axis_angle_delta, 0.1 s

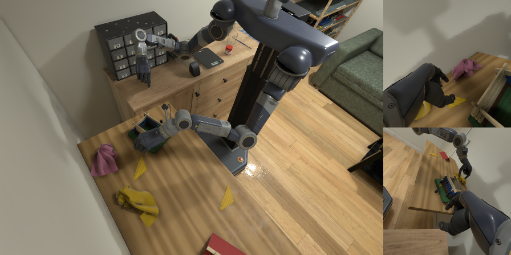R 465 -300 132, 5 15 -99, 34 93 16, 21, tips 15 22 124, 15 72 126, 6 43 74, -10 40 66, -21 39 60. L 669 47 119, 33 -16 -93, -93 10 -34, 23, tips 15 -21 125, 15 -73 126, 7 -44 74, -10 -40 66, -21 -39 59. Base. Camera 777 496 904, -37 -44 -82, -83 55 8

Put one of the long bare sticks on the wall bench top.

right gripper: 2.1; thumb: 0.0 0.0 0.0; index: 0.0 0.0 0.0; middle: 0.0 0.0 0.0; ring: 0.0 0.0 0.0; little: 0.0 0.0 0.0
left position: -1.0 -2.0 0.8; rotation: 0.12 0.55 0.83 9.1; gripper: 2.3; thumb: 0.0 0.0 0.0; index: 0.0 0.0 0.0; middle: 0.0 0.0 -0.1; ring: 0.0 0.0 0.0; little: -0.1 0.0 0.0
base: 0.0 0.0 0.0
